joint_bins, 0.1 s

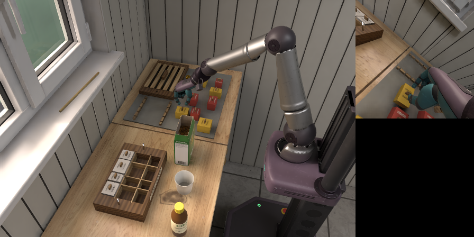R joints 34 29 8 100 40 24 -65, 564 -180 106, 0 0 -100, 100 7 0, 9, tips 15 30 124, 16 64 126, 6 43 74, -10 40 66, -21 39 59. Torso joints 681. Base. Camera 284 886 1052, 20 -70 -69, -96 -27 -1

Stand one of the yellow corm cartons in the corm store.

128 129 128 128 129 127 127 23 128 128 128 128 128 128 128 128 128 128 128 128 128 128 128 128 128 128 128
